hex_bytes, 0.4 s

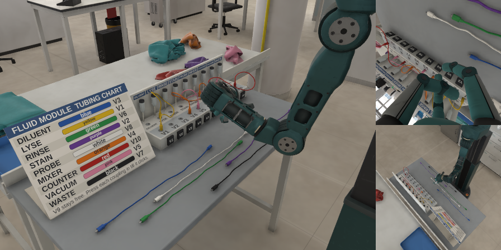R 127 607 1031, -2 83 56, -77 34 -54, 27, tips 0 30 107, 16 9 152, -16 9 153. Base. Camera 1625, 0 54 84, 100 0 0

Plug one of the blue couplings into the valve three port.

8EAA948559289034C6D0B800800800800800800800800800800800800
